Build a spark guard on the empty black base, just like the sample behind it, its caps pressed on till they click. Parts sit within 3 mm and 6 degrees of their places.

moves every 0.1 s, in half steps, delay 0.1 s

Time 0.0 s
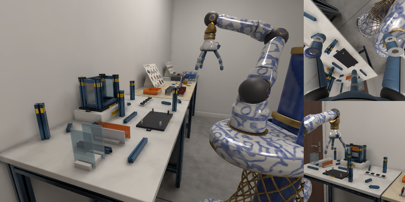C516 R579516478500600501508501400142t500418647i571541647m429541647e653479455

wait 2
R500502500e504494502
Re505486503
Re508480503
Re508478503
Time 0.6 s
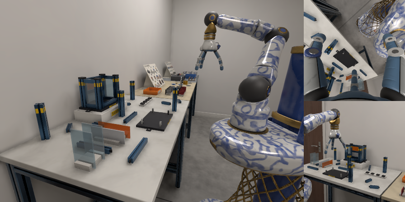C516 R579516479500600501508501400142t500418647i571541647m429541647e653478455

Re510476505
Re508476506
R500498500e507478505
Re505482503
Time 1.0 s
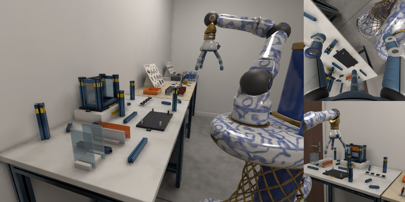C516 R579516479500600501508501400142t500418647i571541647m429541647e655473456

hold
hold
hold
hold
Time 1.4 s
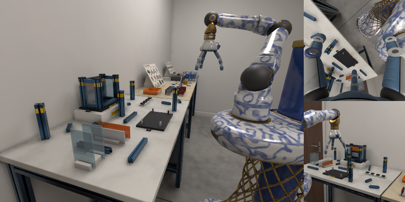C516 R579516478500600500508501400142t500418647i571541647m429541647e656470457

hold
R481512509500502500500t500504500i496498500m504498500
R459524518500506500500t500510500i491495500m508495500
R440536526500508500500t500512500i490494500m510494500
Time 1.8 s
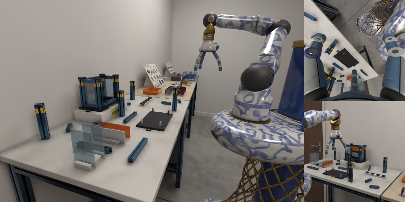C516 R576518480500600500507500400142t500420647i569540647m431540647e655470458

R432542532500508500500t500510500i491495500m509495500
R429544534501510501500t500507500i491495500m509495500
R426546534501510501500t500506500i491495500m509495500
R426546534501510501500t500505500i491495500m509495500
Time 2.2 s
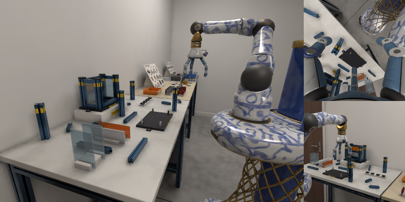C516 R561527487500600499500499400116t500433647i557533647m443533647e642468465

R426546534501510501500t500506500i491495500m509495500e432514544
R427544533501510501500t500507500i491495500m509495500e434520543
R432542532503510503500t500508500i491494500m509494500
R445536525504508502500t500508500i490494500m510494500
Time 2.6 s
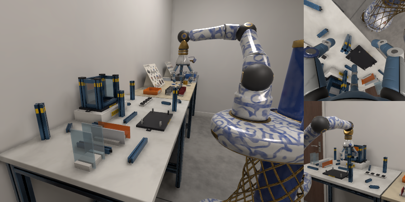C516 R545538494501600499493499400094t500441647i546527647m454527647e626470475

R459524518503506500500t500508500i490494500m510494500
R478512509t500508500i496498500m505498500
Rt500508500i495498500m505498500
Rt500510500i497498500m503498500
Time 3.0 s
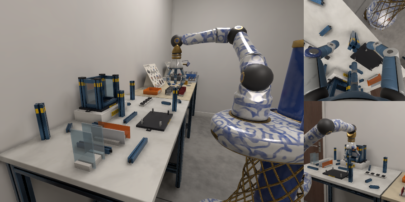C516 R538542497501600500489500401074t500451647i537521647m463521647e617474479

Rt500502499i495497499m505497499
Rt500511497i483490495m517490495
Rt500504500i499500500m501500500
Rt500508499i494496498m506496498
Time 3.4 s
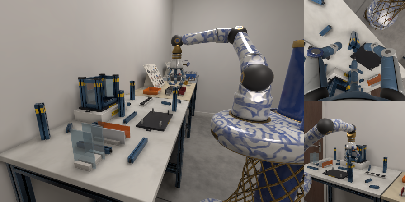C516 R538542497500600500489500401053t500460645i527516645m473516645e617473479

Rt500499501i508505502m492504502
hold
hold
hold
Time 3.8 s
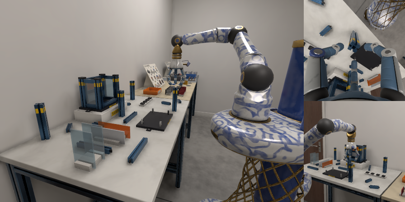C516 R538542497500600500489500401059t500462646i532519646m468518646e617473479

Rm499501500
R500510500
R500530500
R500546500
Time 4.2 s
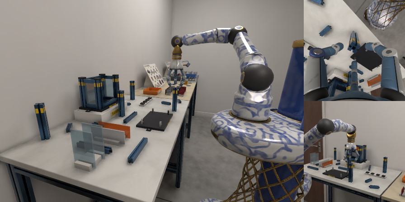C516 R538544497500600500489500401062t500461646i534520647m466519647e617474479

R500556500
R499552499
R500540497
R501524499
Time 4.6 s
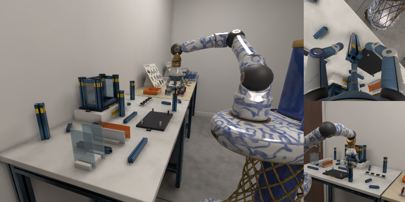C516 R538555497501600500489500401062t500461646i534520647m466519647e617478482

R500510500
hold
hold
hold
Rt500514501i492495501m508495501
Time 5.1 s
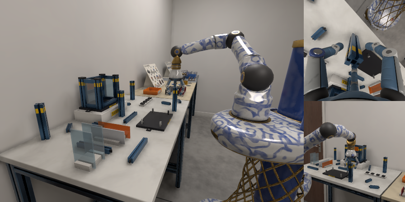C516 R538558497500600500489500401062t500461646i534520647m466519647e617479483

hold
Rt500514500i491495501m509495501
Ri490494499m510494499
Ri491495499m509495499
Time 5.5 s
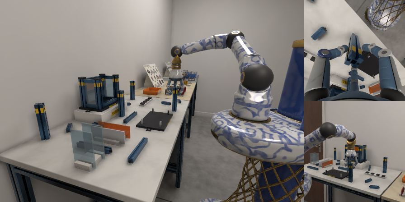C516 R538558497500600500489500401040t500475647i526515648m474515648e617479483

hold
Ri495497499m505498499
Rt500502499i492496498m507497498
Rt500503499i489495497m510496497
Rt500504498i487494495m512495496
Rt500505498i485494494m514495495
Rt500506498i484494493m516496494
R500496500
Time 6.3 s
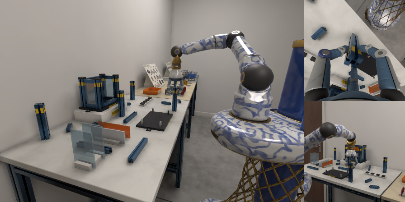C516 R538557497500600500489500401030t500476647i521511648m480510647e617479483

R500474500
R496450498500502500500
R481444490500504500500
R461448481500506500500
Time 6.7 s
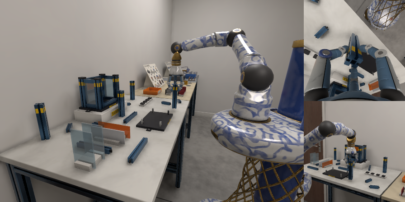C516 R537550497500600500488500401030t500477647i521511648m480511647e617477481

R441456470500510500500
R424460463500512500500
R419462460500512500500
R419464460500512500500
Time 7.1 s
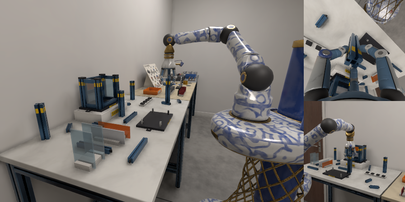C516 R523541490500600500481500402030t500477647i521511648m480511647e606473479

R423470462500512500500
R428484465500510500500
R442508471500508503500
R457530479500506503500
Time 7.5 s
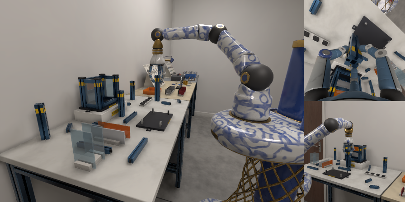C516 R507536482501600500473500404030t500477647i521511648m480511647e589472476

R475542487501504501500
R489544494
R499526499
hold
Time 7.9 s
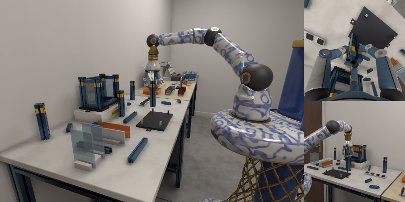C516 R502545480500600500470500405030t500477647i521511648m480511647e583476477

hold
hold
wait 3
R497498497500502500500
R497498494500504500500
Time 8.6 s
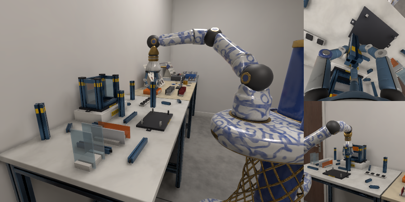C516 R502545480500600500470500405030t500477647i521511648m480511647e584476477

R499500496
R501504499
R500508500
R500512500
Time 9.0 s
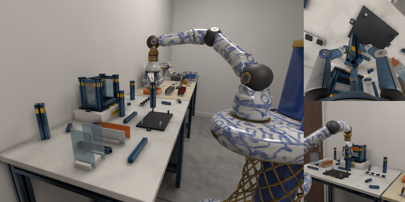C516 R502546479500600500468500405030t500477647i521511648m480511647e583476477

R500514500
R500514500
R500518500
R500520500
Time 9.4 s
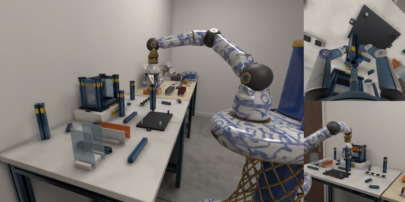C516 R502549479500600500468500405030t500477647i521511648m480511647e583477477

R500520500
R501518499
R501512499
R500506500
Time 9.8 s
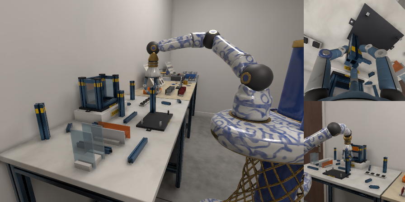C516 R502554479500600500468500405030t500477647i521511648m480511647e583479478

hold
R500500500
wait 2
Rt500501500i499500500m501500500
Rt500501500i499500500m501500500
Rt500499500i501500500m499500500
R500502500t500498500i501501500m499501500
Rt500497500m498501500
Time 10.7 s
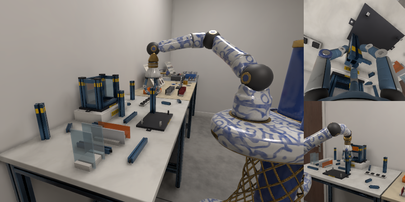C516 R502554479500600500468500405033t500476647i522511648m478511648e583479479

Rt500497500i502502500m498502500
Rt500492500i507505499m493505499
Rt500491500i508506499m492506499
Rm493504499
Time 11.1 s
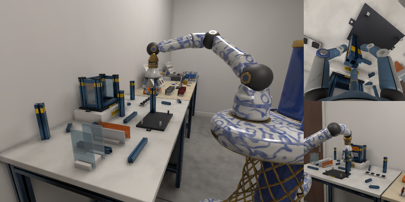C516 R502555479500600500468500405043t500470647i526514648m475514647e582480479

Ri503503499
Rm499501500
hold
R500484500
R500456500
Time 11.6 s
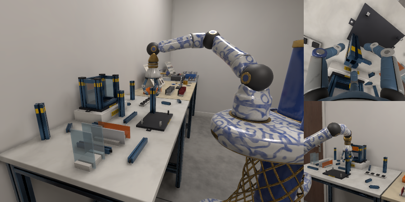C516 R502555479500600500468500405054t500465647i530518647m470518647e582480479

R501432501
R505420506500504500500
R513430518500510500500
R525450534500516500500
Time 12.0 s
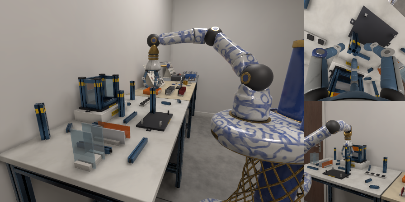C516 R502541480500600500467500406055t500465647i531518646m470518647e584475476

R537482550501522499500
R545514562504528499500
R551534569504534502500
R554542572504536502500
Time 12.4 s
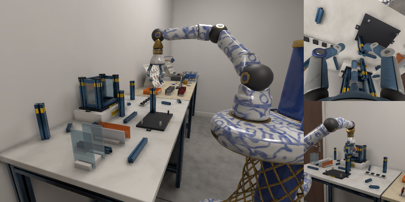C516 R510537490500600502452501412055t500465647i531518646m470518647e590472476

R557546575503536500500
R555548577504536502500
R555546577505536503500
R557546575504538502500
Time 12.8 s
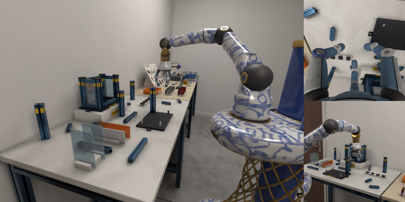C516 R522547507499600504430502429055t500465647i531518646m470518647e600474480

R557546575504538502500
R557546575507536502500
R557546575505536503500
R557546575505536503500
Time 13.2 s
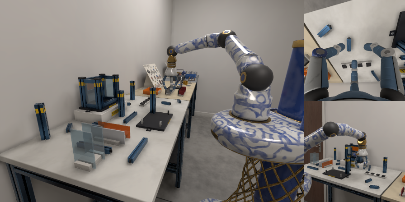C516 R535557524499600507412503452055t500465647i531518646m470518647e606479483

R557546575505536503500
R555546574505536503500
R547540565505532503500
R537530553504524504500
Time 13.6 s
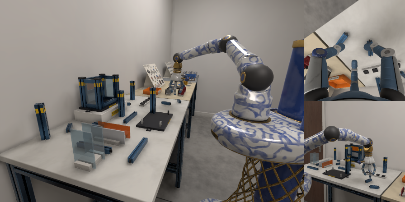C516 R547568541499599510402501478055t500465647i531518646m470518647e611485486

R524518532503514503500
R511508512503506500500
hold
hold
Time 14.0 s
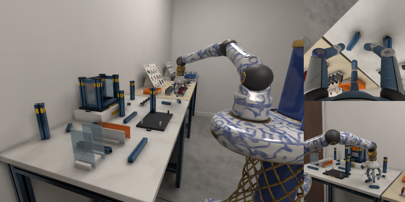C516 R553572548499599512400500490055t500465647i531518646m470518647e612489488

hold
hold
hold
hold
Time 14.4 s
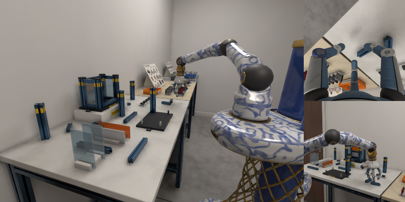C516 R553572548499599513400500490055t500465647i531518646m470518647e612489488

R476500500500512500500
R453500502500524500500
R439500504500530500500
R440500502500532500500
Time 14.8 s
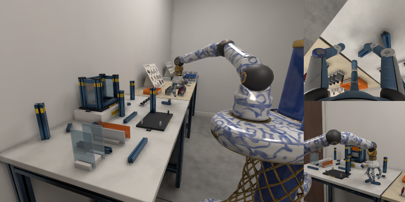C516 R548572549500599512400500499055t500465647i531518646m470518647e607490489

R455508500500524500500
R472520501501514499500
R487538501
R497552500501502501500
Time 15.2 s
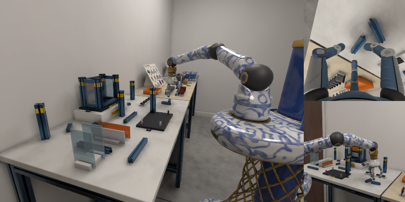C516 R538575549503599512402501517055t500465647i531518646m470518647e596495489

R500550500
R500538500
R501530501
Ri505502505
